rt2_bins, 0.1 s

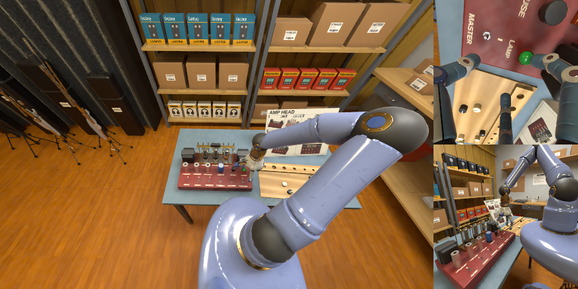R 373 -26 100, 0 0 -100, 97 -24 0, 76, tips 0 -47 147, 39 23 147, -39 23 147. Base. Head 0 52. Camera 15 151 794, 61 0 -79, 0 -100 0

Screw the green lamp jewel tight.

0 126 124 128 128 128 125 61 128 124 128 132 130 128 124 130 128 128 128 128 128 128
